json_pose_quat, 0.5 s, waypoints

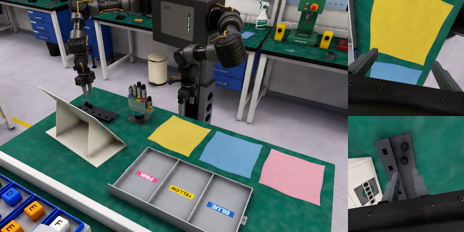R 508 -352 112, -1 0 -100, -98 -18 1, 27. L 351 237 182, 0 0 -100, -98 -18 0, 110. Base. Camera 1250 853 924, -64 -49 -59, -62 79 1
{"right": {"position": [0.508, -0.352, 0.112], "rotation": [0.002, 0.767, -0.641, -0.003], "gripper": 0.027}, "left": {"position": [0.351, 0.237, 0.182], "rotation": [0.002, 0.767, -0.642, 0.002], "gripper": 0.110}, "base": [0.000, 0.000, 0.000]}

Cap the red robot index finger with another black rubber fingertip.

{"right": {"position": [0.510, -0.356, 0.027], "rotation": [0.001, 0.767, -0.642, -0.001], "gripper": 0.037}}
